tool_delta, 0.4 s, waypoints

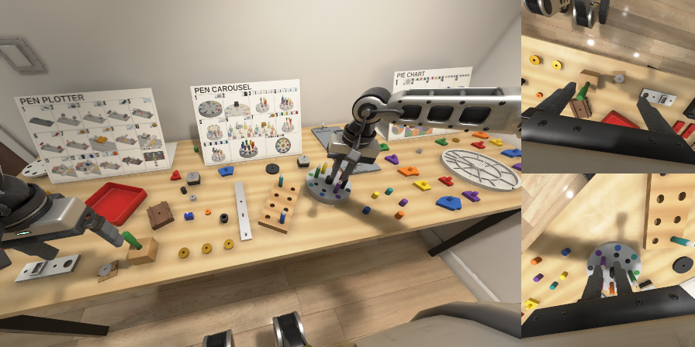R 232 366 359, 0 100 1, -97 0 24, 21. L -351 347 141, 0 100 0, -98 0 -21, 110. Base. Head -12 45. Camera 1269, 0 71 71, 100 0 0

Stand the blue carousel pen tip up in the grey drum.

R607613495500501500508 L500500500 B500500500
